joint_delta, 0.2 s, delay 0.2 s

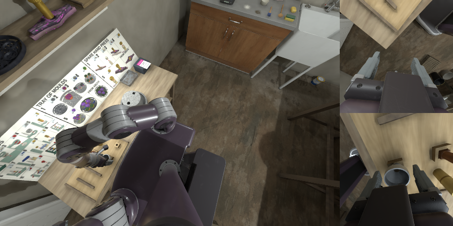R joints -47 64 24 69 0 23 -38, 363 137 64, 0 0 -100, 100 -8 0, 80. L joints 47 30 30 109 0 10 -109, 277 423 183, 0 0 -100, -88 -47 0, 80. Torso joints 858. Base. Camera -36 -48 908, 14 -33 -93, -92 -39 0

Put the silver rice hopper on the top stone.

R502498501502508499491467 B500500500
